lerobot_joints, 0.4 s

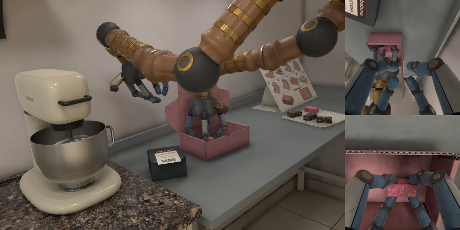R joints -81 49 90 75 -50 -80 -37, 579 136 906, 0 -1 -100, 78 63 -1, 48, tips 0 -34 178, 34 -1 178, -1 34 178, -33 0 178. L joints 54 39 -55 87 69 -105 -124, 676 290 1112, -6 -57 -82, 76 50 -41, 32, tips 0 26 179, 25 0 179, 0 -26 179, -25 0 179. Torso joints 605. Base. Camera -216 995 1351, 73 -63 -27, -67 -74 -8
{"right_j1.pos": -80.8, "right_j2.pos": 48.8, "right_j3.pos": 89.8, "right_j4.pos": 74.7, "right_j5.pos": -50.0, "right_j6.pos": -80.1, "right_j7.pos": -36.5, "right_grip.pos": 24, "right_thumb_x.pos": 0.0, "right_thumb_y.pos": -33.5, "right_thumb_z.pos": 178.0, "right_index_x.pos": 34.0, "right_index_y.pos": -0.6, "right_index_z.pos": 178.1, "right_middle_x.pos": -1.2, "right_middle_y.pos": 33.8, "right_middle_z.pos": 178.5, "right_ring_x.pos": -32.8, "right_ring_y.pos": -0.3, "right_ring_z.pos": 178.1, "left_j1.pos": 54.0, "left_j2.pos": 39.2, "left_j3.pos": -55.1, "left_j4.pos": 86.7, "left_j5.pos": 69.4, "left_j6.pos": -105.0, "left_j7.pos": -124.3, "left_grip.pos": 16, "left_thumb_x.pos": 0.0, "left_thumb_y.pos": 25.8, "left_thumb_z.pos": 178.6, "left_index_x.pos": 25.5, "left_index_y.pos": 0.1, "left_index_z.pos": 178.5, "left_middle_x.pos": -0.2, "left_middle_y.pos": -25.6, "left_middle_z.pos": 178.7, "left_ring_x.pos": -25.4, "left_ring_y.pos": 0.0, "left_ring_z.pos": 178.7, "t1.pos": 604.7, "forward.pos": 0.0, "left.pos": 0.0, "turn_left.pos": 0.0}

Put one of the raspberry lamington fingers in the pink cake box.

{"right_j1.pos": -80.2, "right_j2.pos": 47.5, "right_j3.pos": 89.9, "right_j4.pos": 72.3, "right_j5.pos": -48.7, "right_j6.pos": -77.8, "right_j7.pos": -35.7, "right_grip.pos": 17, "right_thumb_x.pos": 0.0, "right_thumb_y.pos": -31.9, "right_thumb_z.pos": 177.5, "right_index_x.pos": 29.2, "right_index_y.pos": 2.6, "right_index_z.pos": 176.3, "right_middle_x.pos": 2.5, "right_middle_y.pos": 29.3, "right_middle_z.pos": 176.2, "right_ring_x.pos": -31.6, "right_ring_y.pos": -3.0, "right_ring_z.pos": 177.0, "left_j1.pos": 53.9, "left_j2.pos": 39.2, "left_j3.pos": -55.1, "left_j4.pos": 86.6, "left_j5.pos": 69.4, "left_j6.pos": -105.0, "left_j7.pos": -124.4, "left_grip.pos": 16, "left_thumb_x.pos": 0.0, "left_thumb_y.pos": 25.9, "left_thumb_z.pos": 178.6, "left_index_x.pos": 25.8, "left_index_y.pos": 0.2, "left_index_z.pos": 178.7, "left_middle_x.pos": -0.2, "left_middle_y.pos": -25.4, "left_middle_z.pos": 179.0, "left_ring_x.pos": -25.7, "left_ring_y.pos": 0.0, "left_ring_z.pos": 178.9, "t1.pos": 604.8, "forward.pos": 0.0, "left.pos": 0.0, "turn_left.pos": 0.0}
